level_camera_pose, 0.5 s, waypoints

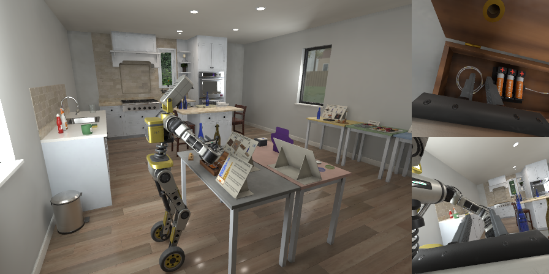R -16 465 1693, -56 -35 75, 80 -1 60, 40. L 30 745 1832, 46 88 13, 38 -7 -92, 24. Base. Camera 777, 0 26 96, 100 0 0
R496616673444465575580499560040 L508686708546588513538493408024 B500500500

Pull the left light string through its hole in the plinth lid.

R496616673445466576581500558040 L508686708546588513538493408000
